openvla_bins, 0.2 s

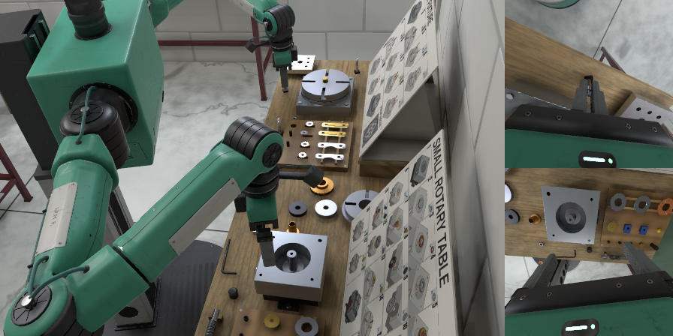R 26 118 919, 12 73 67, 4 67 -74, 110. L 99 -266 1578, 12 74 66, -3 -67 75, 7. Base. Camera 906, -12 -73 -67

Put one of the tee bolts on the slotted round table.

128 128 128 128 128 128 255 128 120 118 129 132 132 0 128 128 128
